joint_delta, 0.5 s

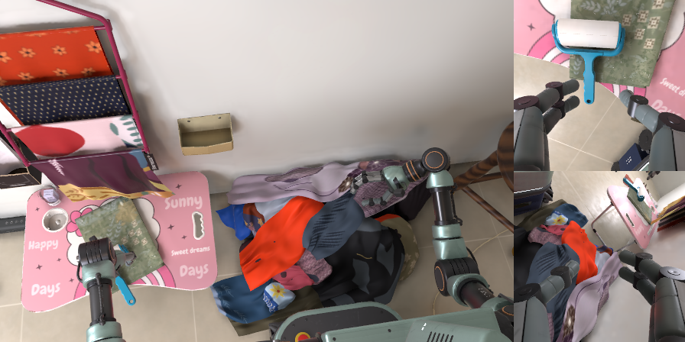R joints 25 8 84 65 -108 -42, 516 -103 439, -11 80 -59, 54 55 64, 48, tips 0 -34 146, 12 32 147, -12 32 147. L joints -9 75 82 74 -75 109, 403 628 389, 6 4 -100, 44 -90 -1, 49, tips 0 34 146, 12 -32 147, -12 -32 147. Torso joints 228. Camera 89 309 1694, 40 -8 -91, -14 -99 3

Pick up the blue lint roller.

R501501512505495512499t500500500i500500500m500500500 L493517504517504504501t500500500i500499500m500499500 T457
